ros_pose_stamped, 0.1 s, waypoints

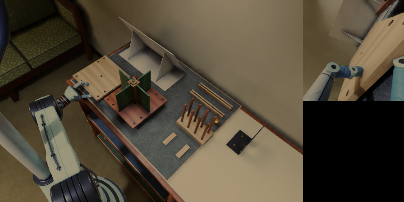R 350 575 883, 99 1 14, 14 0 -99, 104, tips 0 14 127, 71 42 146, -71 42 147. Base. Camera 62 -248 1876, 38 40 -83, 73 -69 0
pose: {position: {x: 0.3503, y: 0.5751, z: 0.8831}, orientation: {x: -0.467, y: 0.462, z: -0.531, w: 0.536}}
gripper: {position: 0.1037}
thumb: {thumb_x: 0.0000, thumb_y: 0.0139, thumb_z: 0.1275}
index: {index_x: 0.0713, index_y: 0.0422, index_z: 0.1462}
middle: {middle_x: -0.0712, middle_y: 0.0422, middle_z: 0.1465}
base: {forward: 0.0000, left: 0.0000, turn_left: 0.000}

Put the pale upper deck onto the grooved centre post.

pose: {position: {x: 0.3474, y: 0.5750, z: 0.8894}, orientation: {x: -0.469, y: 0.467, z: -0.527, w: 0.533}}
gripper: {position: 0.1040}
thumb: {thumb_x: 0.0000, thumb_y: 0.0313, thumb_z: 0.1007}
index: {index_x: 0.0684, index_y: 0.0327, index_z: 0.1486}
middle: {middle_x: -0.0656, middle_y: 0.0283, middle_z: 0.1506}
base: {forward: -0.0006, left: 0.0001, turn_left: 0.000}
